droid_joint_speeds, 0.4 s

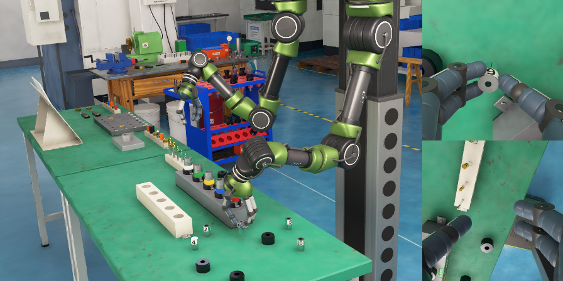R joints 41 11 127 38 -112 141, 424 -437 204, 0 0 -100, -93 -36 0, 42, tips 0 -30 145, 12 29 147, -12 29 147. L joints 9 14 95 36 -90 120, 579 237 55, 0 0 -100, 55 -83 0, 11, tips 0 13 145, 12 -15 146, -12 -15 146. Torso joints 666. Base. Camera 1300 1588 781, -41 -86 -29, -89 45 -6

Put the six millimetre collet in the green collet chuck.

[0.00, 0.00, 0.00, 0.00, 0.00, 0.00, 0.66, 0.000, 0.000, 0.000, 0.000, 0.000, 0.000, 0.000, 0.000, 0.000, -0.30, 0.14, 0.34, 0.06, -0.42, 0.25, 1.00, 0.000, -0.003, 0.000, 0.000, 0.003, -0.002, 0.000, 0.005, -0.001, 0.000, 0.000, 0.000, 0.000]
